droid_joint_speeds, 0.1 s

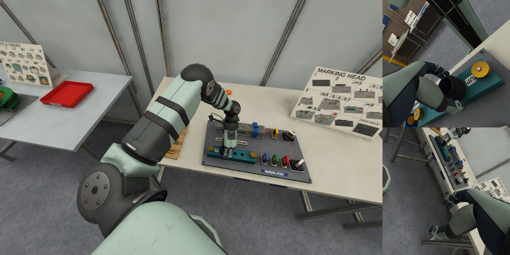R joints 149 36 -67 97 -69 -42 -80, 322 -484 183, 0 0 -100, 57 82 0, 51, tips 12 8 104, 20 71 105, 5 71 105, -8 34 56. L joints 113 5 2 77 -39 -61 -112, 466 137 67, 0 0 -100, 76 65 0, 61, tips 13 -2 104, 20 -76 105, 5 -76 105, -8 -35 52. Torso joints 777. Base. Head 40 52. Camera 113 47 653, 47 40 -78, 64 -76 0

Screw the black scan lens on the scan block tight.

[-0.02, 0.03, 0.01, -0.02, 0.01, 0.01, -0.01, 0.37, 0.000, 0.000, 0.000, 0.000, 0.000, 0.000, 0.000, 0.000, 0.000, 0.000, 0.000, 0.000, 0.38, 0.47, 0.13, 0.98, 0.60, 1.42, 0.89, 0.25, 0.000, 0.000, 0.000, 0.000, 0.000, 0.000, 0.000, 0.000, 0.000, 0.000, 0.000, 0.000, 0.008, 0.000, 0.000, 0.00, 0.00, 0.00]
